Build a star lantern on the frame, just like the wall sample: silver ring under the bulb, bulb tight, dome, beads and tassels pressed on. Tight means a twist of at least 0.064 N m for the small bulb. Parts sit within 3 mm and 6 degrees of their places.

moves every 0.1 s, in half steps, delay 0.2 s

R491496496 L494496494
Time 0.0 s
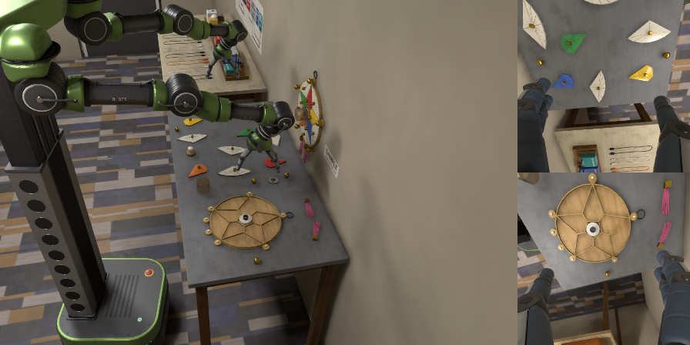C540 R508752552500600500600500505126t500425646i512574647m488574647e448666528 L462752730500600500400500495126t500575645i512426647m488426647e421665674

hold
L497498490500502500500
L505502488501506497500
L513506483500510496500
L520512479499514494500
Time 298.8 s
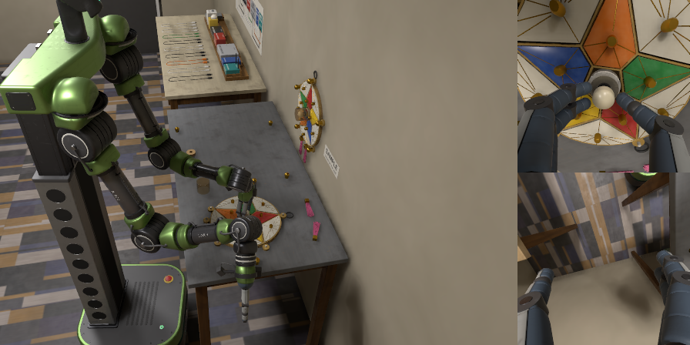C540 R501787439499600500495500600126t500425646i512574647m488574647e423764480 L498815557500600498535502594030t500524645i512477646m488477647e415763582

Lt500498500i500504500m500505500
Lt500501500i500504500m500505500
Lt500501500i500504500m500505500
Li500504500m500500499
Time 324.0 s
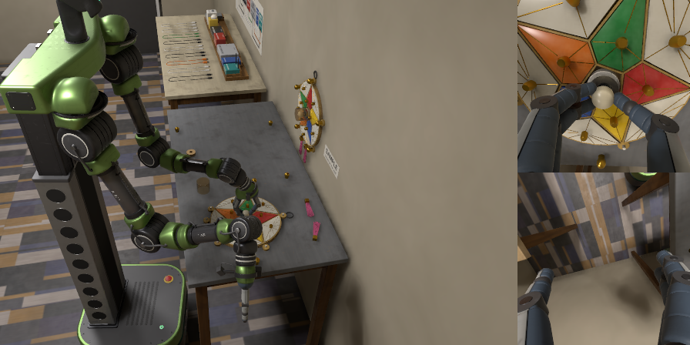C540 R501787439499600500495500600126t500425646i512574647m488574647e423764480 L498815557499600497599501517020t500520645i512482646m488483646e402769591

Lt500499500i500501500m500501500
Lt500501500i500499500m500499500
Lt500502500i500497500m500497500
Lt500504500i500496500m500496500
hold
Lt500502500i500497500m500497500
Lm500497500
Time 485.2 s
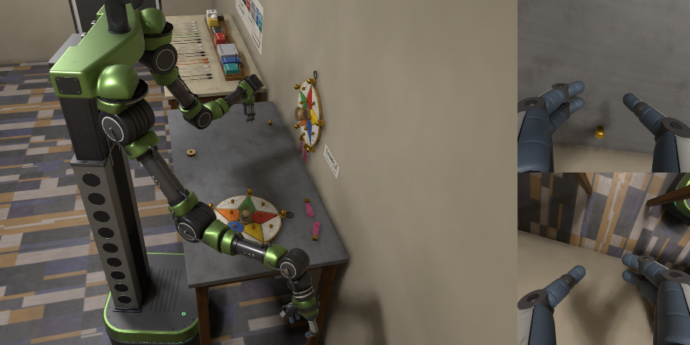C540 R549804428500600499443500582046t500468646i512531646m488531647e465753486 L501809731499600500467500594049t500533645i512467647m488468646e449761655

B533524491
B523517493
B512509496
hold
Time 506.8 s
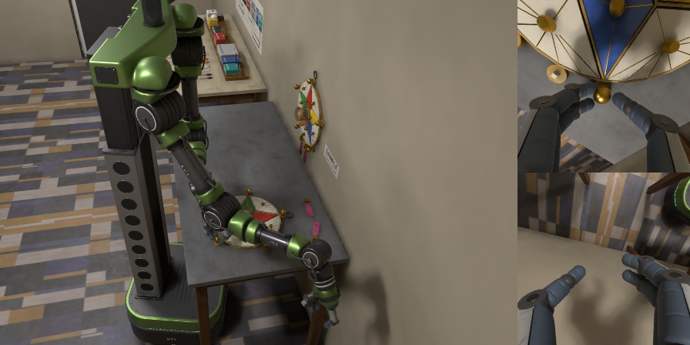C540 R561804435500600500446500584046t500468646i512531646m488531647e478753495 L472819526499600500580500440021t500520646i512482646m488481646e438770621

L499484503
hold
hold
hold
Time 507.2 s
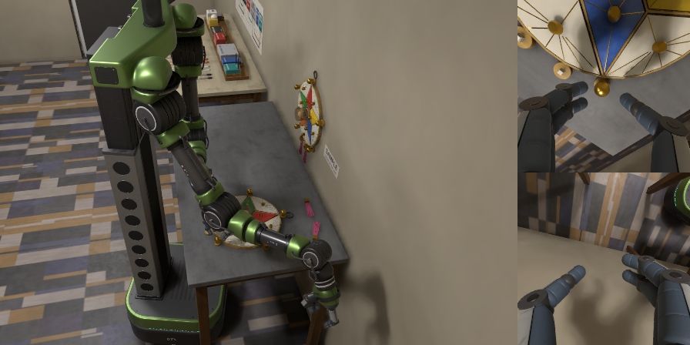C540 R561804435500600500446500584046t500468646i512531646m488531647e478753495 L472815526500600500580500440043t500530646i512471646m488471647e438770620

L499488503m500501500
L505476501t500496499i500503500m500504499
L524470505499498498500t500498500i500502500m500502500
L547472509499494498500t500495499i500504499m500504499
L578480514500488500500t500500501i500500501m500499500
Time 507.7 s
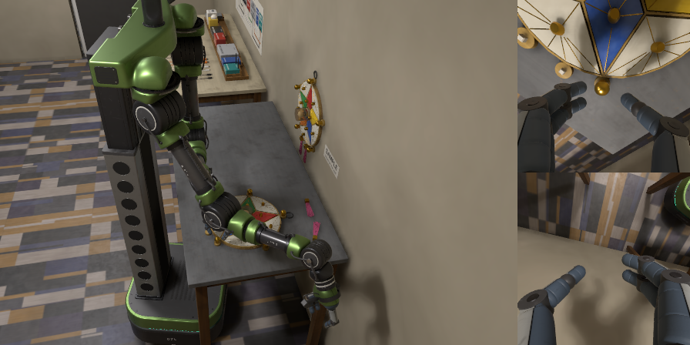C540 R561804435500600500446500584046t500468646i512531646m488531647e478753495 L472812526500600500580500440041t500529645i512471646m488472646e439770620

L601488517500486500500t500501500i500499500m500499500
L617494517500484500500
L621498516500484500500t500501500
L619498513499482498500
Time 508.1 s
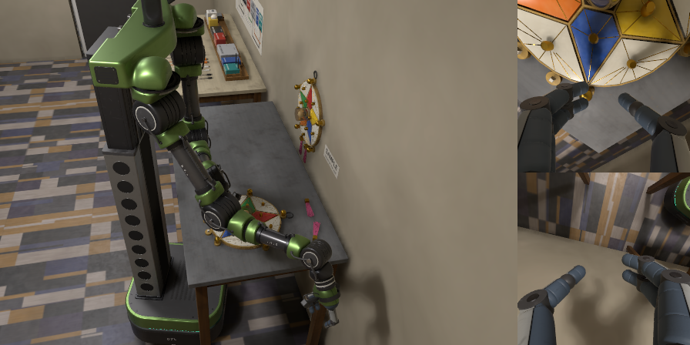C540 R561804435500600500446500584046t500468646i512531646m488531647e478753495 L489809528499600500584500446040t500529645i512472647m488472646e442769617

L616498515501482497500
L615496518501482497500
L616494519501482497500
L618496518499484498500
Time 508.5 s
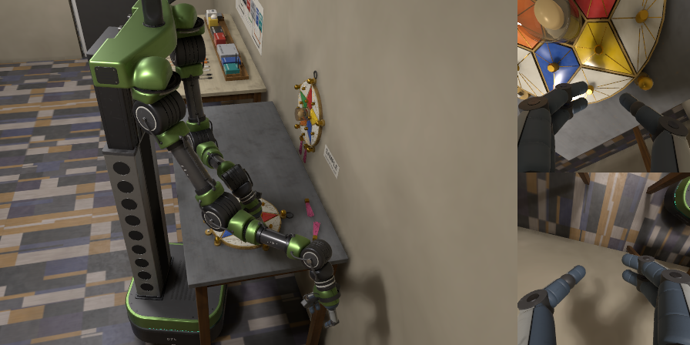C540 R561804435500600500446500584046t500468646i512531646m488531647e478753495 L510809530500600500589500455040t500529645i512472646m488472646e450767612

L620500515499484498500i500501500
L621500512499482498500
L619498513500482500500
L620496515499482498500
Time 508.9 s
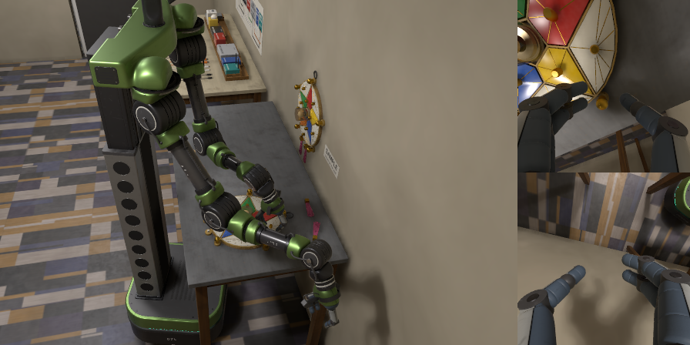C540 R561804435500600500446500584046t500468646i512531646m488531647e478753495 L531809533500600500593500464040t500529645i512472646m488472646e459763606

L619496516501484497500
L619496516501484497500
L612496513499484498500
L598506512499484498500
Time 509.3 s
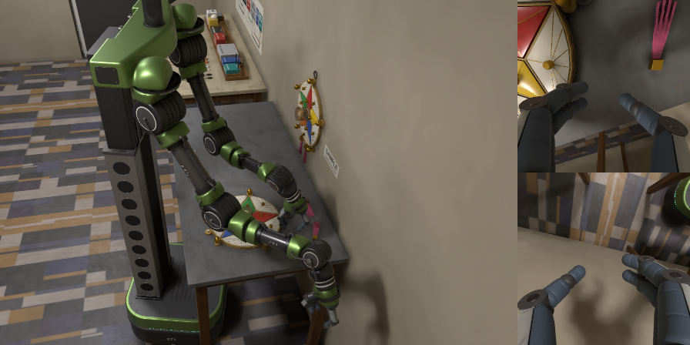C540 R561804435500600500446500584046t500468646i512531646m488531647e478753496 L552809535500600500597500474040t500529645i512472646m488472646e472756600

L576518511499488498500
L547532509
L525538506
L507536503499498498500
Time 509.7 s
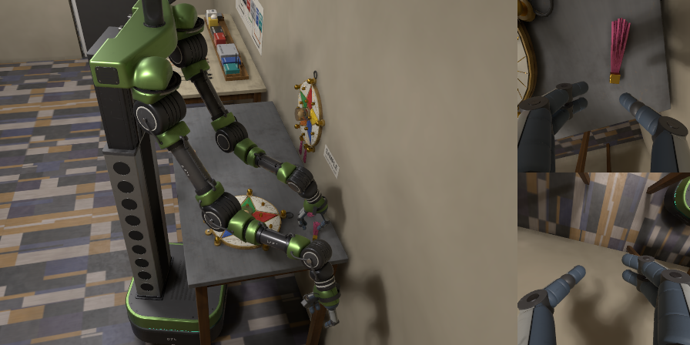C540 R562804435500600500446500584046t500468646i512531646m488531647e478753496 L567812537500600500598500482040t500529645i512472646m488472646e483748595

L499530503
L497518502
hold
hold
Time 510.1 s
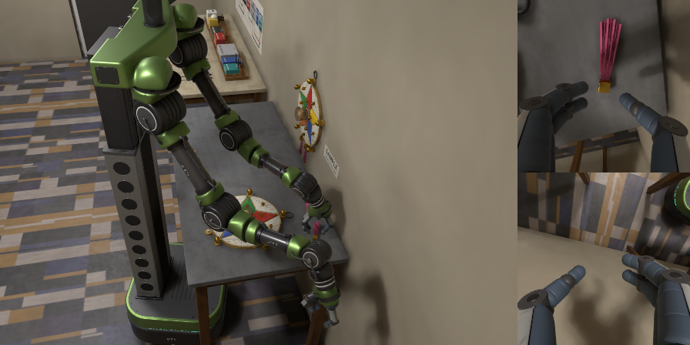C540 R561804435500600500446500584046t500468646i512531646m488531647e478753496 L568818537500600500598500483040t500529645i512472646m488472646e484746595

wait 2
Lt500497500i500503500m500503500
L498502501i500502500m500502500
L501508502i500502500m500503500
L501510502501502502500t500495499i500503500m500503500
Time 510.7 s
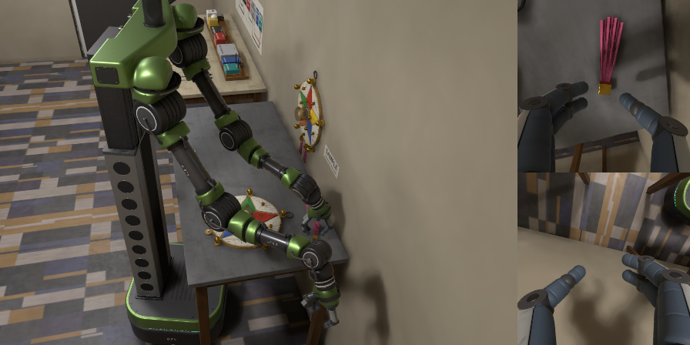C540 R561804435500600500446500584046t500468646i512531646m488531647e478753496 L568818537500600500598500482037t500527645i512474646m488474646e484746595

L501512502t500498500i500501500m500501500
L498512501t500501500
L497512502t500502500
L497512502
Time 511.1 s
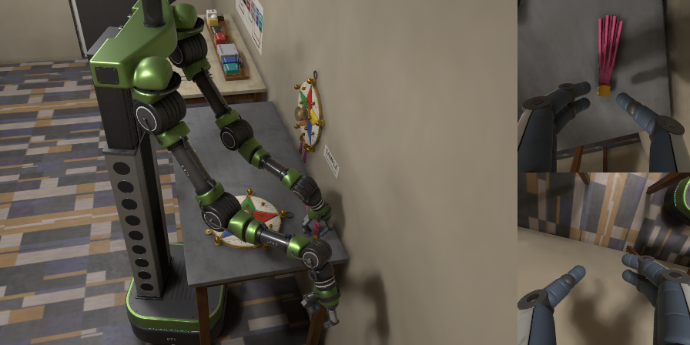C540 R561804435500600500446500584046t500468646i512531646m488531647e478753496 L568821537499600500598501482032t500524645i512476646m488476646e486744594

L498512501
L497512499
L497510499
L497508502
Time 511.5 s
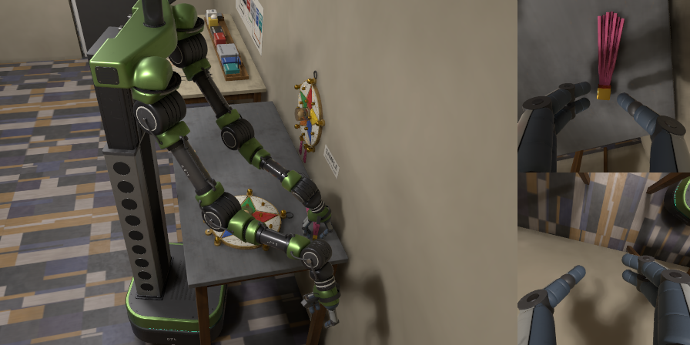C540 R561804435500600500446500584046t500468646i512531646m488531647e478753496 L568823537499600500598501482034t500526645i512476646m488475646e487743593

L498504504
L498502504
L498502504
hold
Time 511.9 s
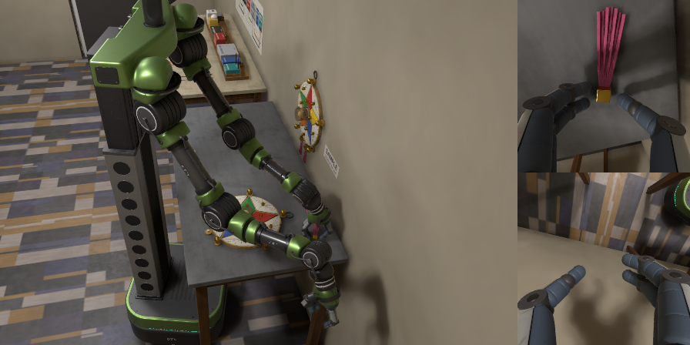C540 R561804435500600500446500584046t500468646i512531646m488531647e478753496 L568825536499600500598501482034t500526645i512476646m488475646e487743592

hold
L498498501
hold
L498500501
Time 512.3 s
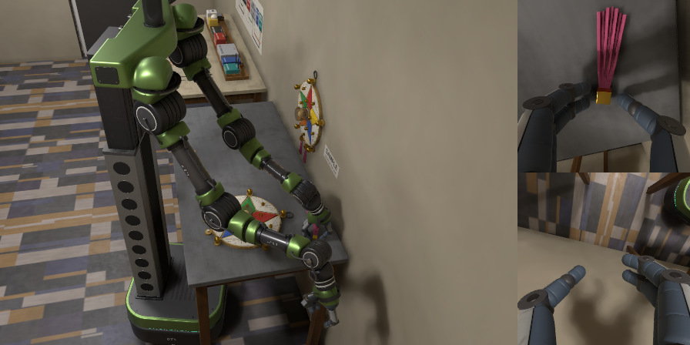C540 R561804435500600500446500584046t500468646i512531646m488531647e478753496 L568825536499600500598501482034t500526645i512476646m488475646e487743592

L499500503
L499500503
L499500503
hold
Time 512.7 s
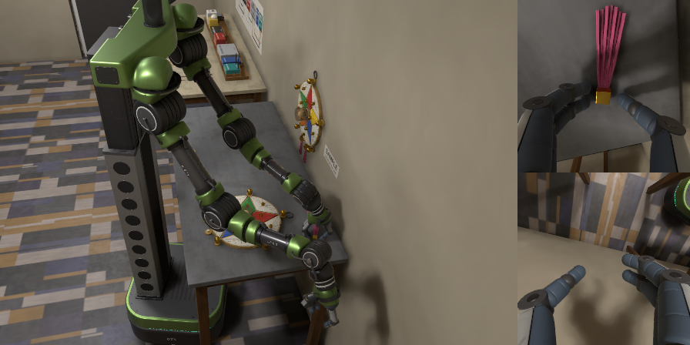C540 R561804435500600500446500584046t500468646i512531646m488531647e478753496 L568826536499600500598501482034t500526645i512476646m488475646e488742592

L497500502
hold
Lt500500501
L497498502
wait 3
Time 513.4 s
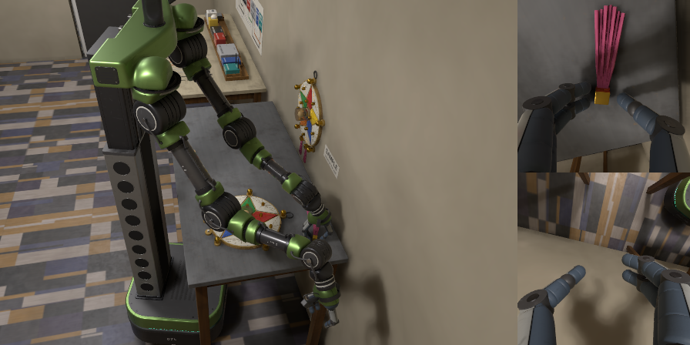C540 R561804435500600500446500584046t500468646i512531646m488531647e478753496 L569826536500600500598500482033t500526646i512476646m488475646e488742592

hold
Lt500501500
L496498505t500498500i500501500m500501500
L496496505t500494498i500504499m500504499
L495494508t500488496i500508498m500508498
Lt500485495i500510497m500510497
Lt500503501i500499501m500499501
Lt500508503
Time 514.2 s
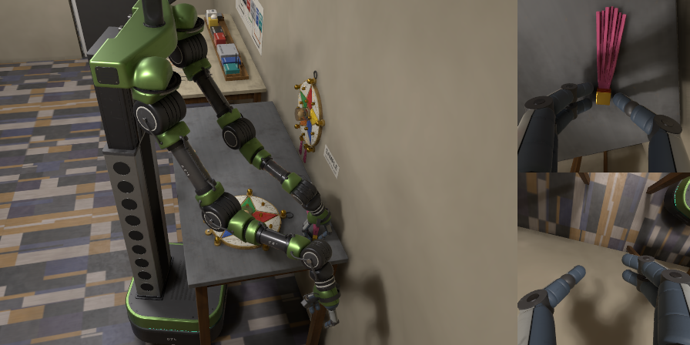C540 R561804435500600500446500584046t500468646i512531646m488531647e478753496 L568825537499600500598501482015t500514642i512483644m488482644e487743593

Lt500511503i500494502m500494502
Lt500505502i500497501m500497501
hold
hold
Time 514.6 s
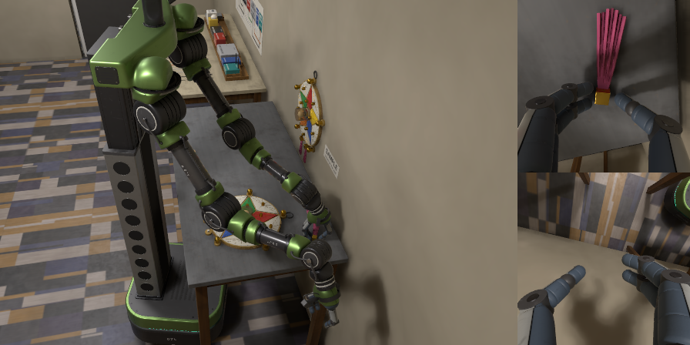C540 R561804435500600500446500584046t500468646i512531646m488531647e478753496 L568825537499600500598501482031t500525646i512477647m488477647e487743593

Lt500499500
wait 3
Lt500494500i500505500m500505500
L495498503
Lt500494500i500505500m500505500
Lt500494500i500505500m500505500
Lt500494500i500505500m500505500
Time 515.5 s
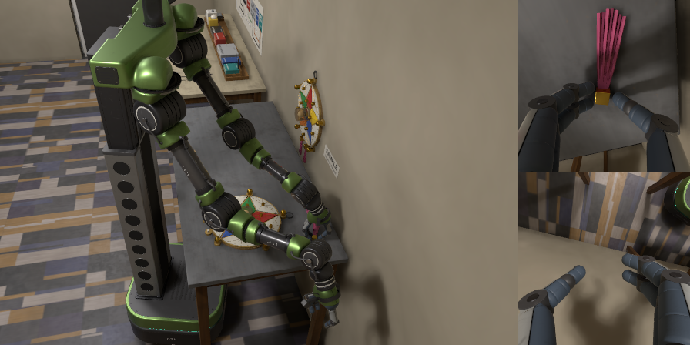C540 R561804435500600500446500584046t500468646i512531646m488531647e478753496 L568825537499600500598501482021t500519646i512481647m488481647e487743593

Lt500494500i500505500m500505500
Lt500498499i500501499m500501499
Lt500495498i500503499m500503499
Lt500492496i500506497m500506497
hold
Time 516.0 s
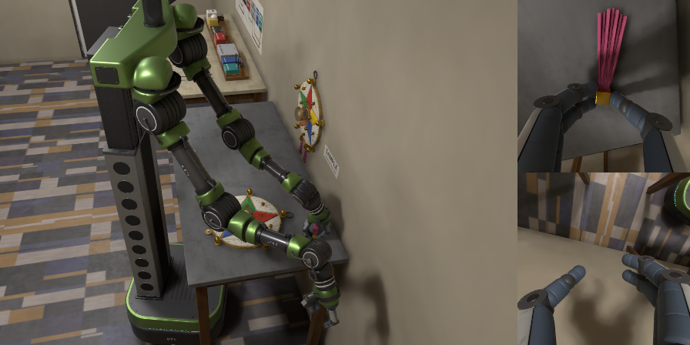C540 R561804435500600500446500584046t500468646i512531646m488531647e478753496 L568825537499600500598501482015t500515646i512484647m488483647e487743593

Lt500492497i500507498m500507498
hold
hold
hold
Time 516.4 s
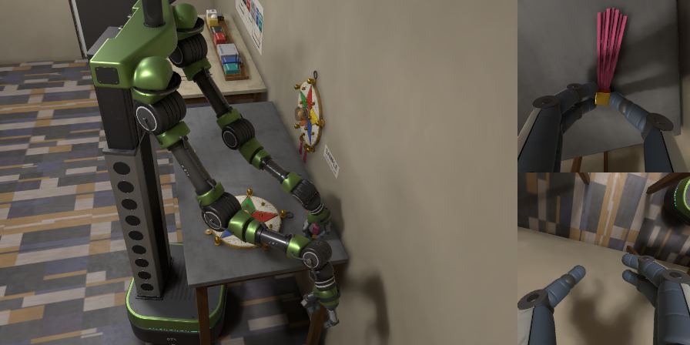C540 R561804435500600500446500584046t500468646i512531646m488531647e478753496 L568825537499600500598501482013t500514645i512484647m488484646e487743593

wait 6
Lt500491496i500508497m500508497
Lt500486494i500512495m500512495
hold
Lt500486494i500512495
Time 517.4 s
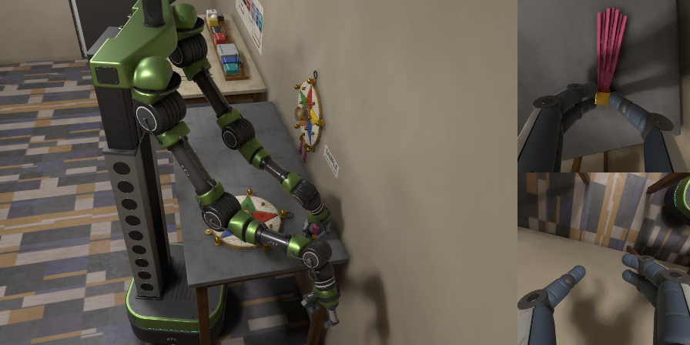C540 R561804435500600500446500584046t500468646i512531646m488531647e478753496 L568825537499600500598501482013t500514645i512484647m488484647e487743593

Lm500512496
hold
hold
L497482502
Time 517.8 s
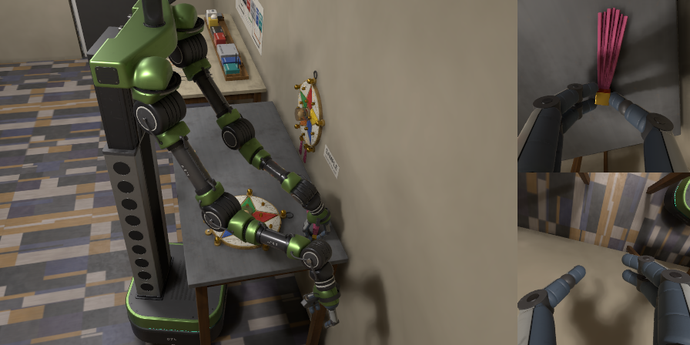C540 R561804435500600500446500584046t500468646i512531646m488531647e478753496 L568825537499600500598501482012t500514645i512485646m488484646e487743593

L495466503
L495444503
L495428503
L493408511500496500500
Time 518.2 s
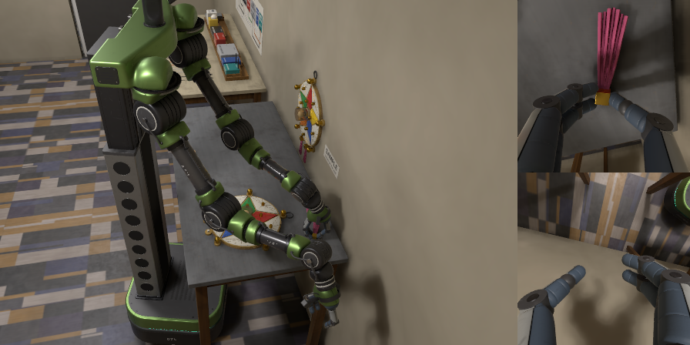C540 R561804435500600500446500584046t500468646i512531646m488531647e478753496 L568819537500600500598500482012t500514645i512485646m488485646e485745594

L488400526500490500500
L477416560500480500500
L465444590500470500500
L454476611500462500500
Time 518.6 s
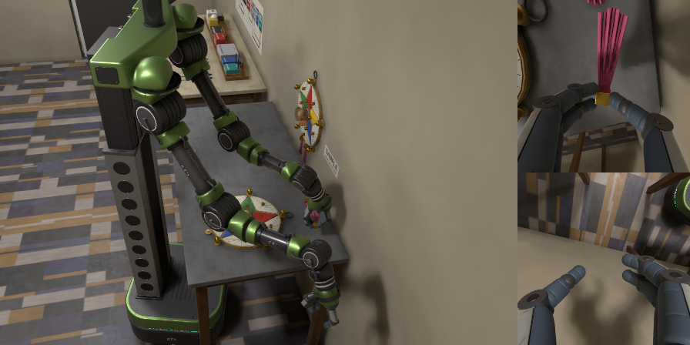C540 R561804434500600500446500584046t500468646i512531646m488531647e478753496 L566805541500600500599500487012t500514645i512485646m488485646e481750598

L446494616503460501500
L444502617503458501500
L446502616501458502500
L449500614501458502500
